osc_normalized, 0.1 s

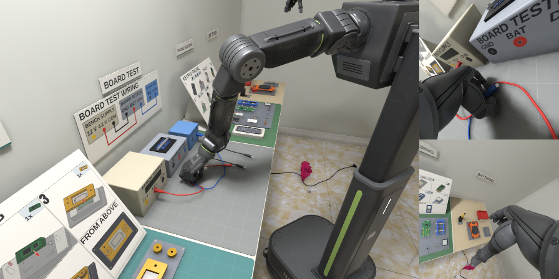R 560 -97 518, 0 0 -100, 100 0 0, 81, tips 13 -10 103, 18 89 104, 3 89 105, -11 90 102, -24 88 86. L 213 622 0, 0 0 -100, -6 -100 0, 11, tips 14 -23 91, 14 -56 91, 5 -36 62, -8 -34 55, -18 -33 50. Base. Camera -430 884 596, 76 -39 -52, -47 -89 -1

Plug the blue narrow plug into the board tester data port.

[0.000, 0.000, 0.000, 0.000, 0.000, 0.000, -1.00, 0.000, 0.000, 0.000, 0.000, 0.000, 0.000, 0.000, 0.000, 0.000, 0.000, 0.000, 0.000, 0.000, 0.000, 0.000, 0.001, -0.006, -0.002, 0.000, 0.000, 0.000, 0.72, 0.000, 0.000, 0.000, 0.000, 0.000, 0.000, 0.000, 0.000, 0.000, 0.000, 0.000, 0.000, 0.000, 0.000, 0.000, 0.000, 0.000, 0.000]
